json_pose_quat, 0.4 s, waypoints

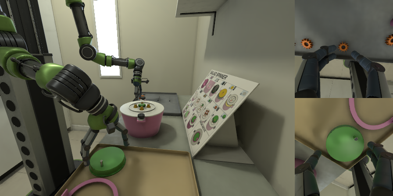R 510 -258 50, 0 0 -100, -64 -77 0, 116, tips 0 -67 145, 12 66 147, -12 66 147. L 421 321 56, 0 2 -100, 9 -100 -2, 36, tips 0 27 145, 12 -26 146, -12 -26 146. Base. Camera 727 -580 336, -24 93 -29, 97 25 -1
{"right": {"position": [0.510, -0.258, 0.050], "rotation": [0.000, 0.941, -0.337, 0.002], "gripper": 0.116, "thumb": [0.000, -0.067, 0.145], "index": [0.012, 0.066, 0.147], "middle": [-0.012, 0.066, 0.147]}, "left": {"position": [0.421, 0.321, 0.056], "rotation": [0.008, -0.999, -0.045, -0.001], "gripper": 0.036, "thumb": [0.000, 0.027, 0.145], "index": [0.012, -0.026, 0.146], "middle": [-0.012, -0.026, 0.146]}, "base": [0.000, 0.000, 0.000]}

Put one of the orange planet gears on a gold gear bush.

{"right": {"index": [0.012, 0.065, 0.147], "middle": [-0.012, 0.065, 0.147]}, "left": {"position": [0.421, 0.322, 0.020], "rotation": [0.011, -0.999, -0.048, 0.001], "index": [0.012, -0.027, 0.146], "middle": [-0.012, -0.027, 0.146]}}
